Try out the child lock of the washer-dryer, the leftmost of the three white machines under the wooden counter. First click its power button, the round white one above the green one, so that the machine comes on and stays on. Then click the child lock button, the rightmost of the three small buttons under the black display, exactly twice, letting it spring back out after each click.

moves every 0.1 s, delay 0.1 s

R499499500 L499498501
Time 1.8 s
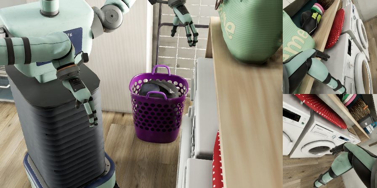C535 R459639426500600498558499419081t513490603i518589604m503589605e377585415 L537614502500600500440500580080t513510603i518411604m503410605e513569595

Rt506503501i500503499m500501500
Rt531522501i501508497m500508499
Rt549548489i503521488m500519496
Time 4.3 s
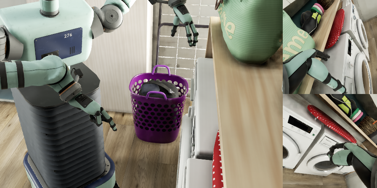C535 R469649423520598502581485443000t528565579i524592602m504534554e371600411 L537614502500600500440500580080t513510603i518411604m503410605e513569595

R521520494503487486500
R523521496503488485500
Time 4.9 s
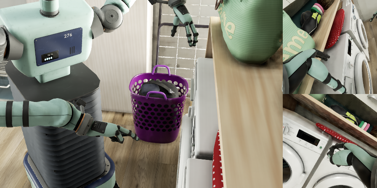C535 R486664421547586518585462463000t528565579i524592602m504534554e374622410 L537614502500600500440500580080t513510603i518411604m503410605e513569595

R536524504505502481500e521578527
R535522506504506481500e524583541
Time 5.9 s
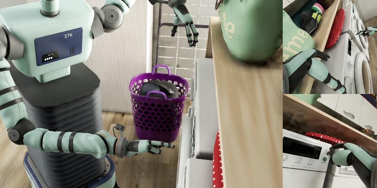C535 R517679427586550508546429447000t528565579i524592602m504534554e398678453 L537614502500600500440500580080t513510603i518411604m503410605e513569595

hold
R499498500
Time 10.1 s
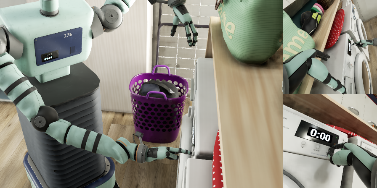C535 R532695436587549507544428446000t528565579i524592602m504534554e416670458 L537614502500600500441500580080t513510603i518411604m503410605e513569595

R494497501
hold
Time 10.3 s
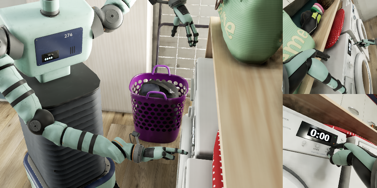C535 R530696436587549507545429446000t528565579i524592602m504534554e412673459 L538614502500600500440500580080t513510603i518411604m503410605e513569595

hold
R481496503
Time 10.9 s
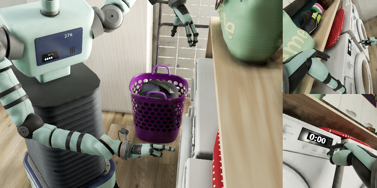C535 R517693439586550507545429446000t528565579i524592602m504534554e398683465 L537614502500600500440500580080t513510603i518411604m503410605e513569595

R471492506
R483495503
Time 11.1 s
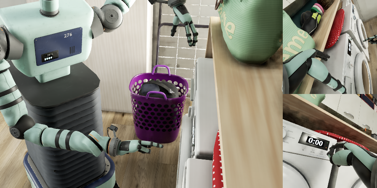C535 R508691440586550507545429446000t528565579i524592602m504534554e389687469 L537614503500600500440500580080t513510603i518411604m503410605e513569595

hold
R499498501
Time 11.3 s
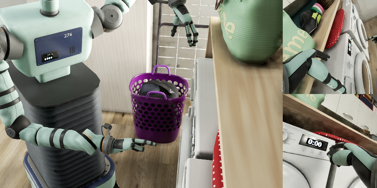C535 R504690441587550507545429446000t528565579i524592602m504534554e386688470 L537614502500600500441500580080t513510603i518411604m503410605e513569595

hold
hold
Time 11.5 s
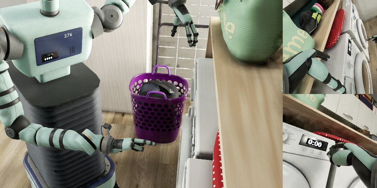C535 R504690441587549507545429446000t528565579i524592602m504534554e386688470 L537614502500600500440500580080t513510603i518411604m503410605e513569595

Rt499495507i499500501m500499504
Rt497477520i497499501m500499518
Rt492451526i495497502m499522544
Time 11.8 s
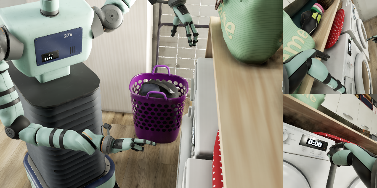C535 R504690441587549507545429446000t528565580i524593602m504534554e385688470 L537614502500600500440500580080t513510603i518411604m503410605e513569595

Rt489438519i495497502m499550546
Rt488444506m499550532
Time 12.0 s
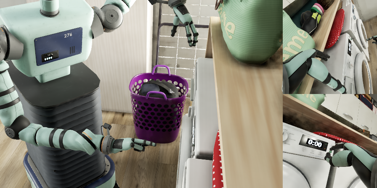C535 R504690441587549507545429446000t526554592i522592602m504532565e385688470 L537614502500600500440500580080t513510603i518411604m503410605e513569595

Rt491464498m500535510
Rm500518500
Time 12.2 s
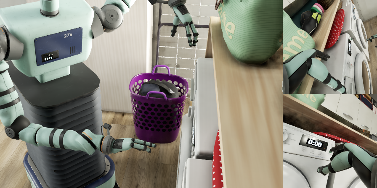C535 R504690441587549507545429446061t518507607i519591604m503571605e385688470 L537614502500600500440500580080t513510603i518411604m503410605e513569595

hold
hold
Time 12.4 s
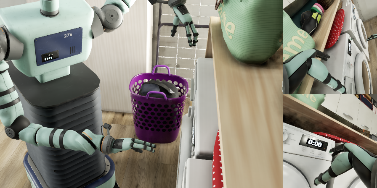C535 R504690441587549507545429446081t513492604i518590604m504584606e385688470 L537614502500600500440500580080t513510603i518411604m503410605e513569595

hold
Rm500501500
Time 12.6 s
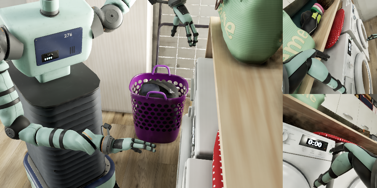C535 R504690441587549507545429446081t513490603i518590604m503589605e385688470 L537614502500600500440500580080t513510603i518411604m503410605e513569595

hold
hold
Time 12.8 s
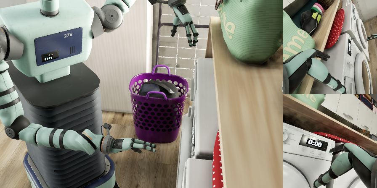C535 R504690441587549507545429446081t513490603i518590604m503589605e385688470 L537614502500600500440500580080t513510603i518411604m503410605e513569595

hold
hold
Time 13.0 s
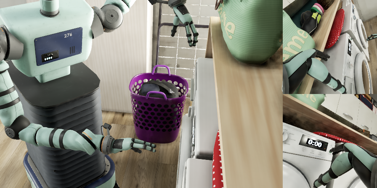C535 R504690441587549507545429446081t513490603i518590604m503589605e385688470 L537614502500600500440500580080t513510603i518411604m503410605e513569595

hold
hold
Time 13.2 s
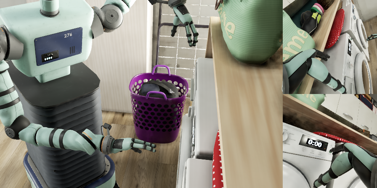C535 R504690441587549507545429446081t513490603i518590604m503589605e385688470 L537614502500600500440500580080t513510603i518411604m503410605e513569595

done
